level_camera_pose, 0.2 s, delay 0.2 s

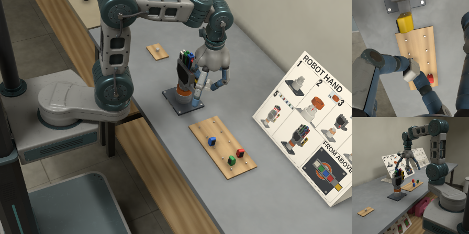R 193 989 1066, 3 100 -1, 89 -3 -46, 14, tips 0 -16 155, 99 0 155, 0 17 156, -99 0 155. Base. Camera 2044, 6 73 68, 100 -9 0
R548747517503600499589497454014t500500500i500500500m500500500r500500500 B500500500

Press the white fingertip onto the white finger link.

R537730538508600503599492509000t500527482i498500501m500459468r502500501
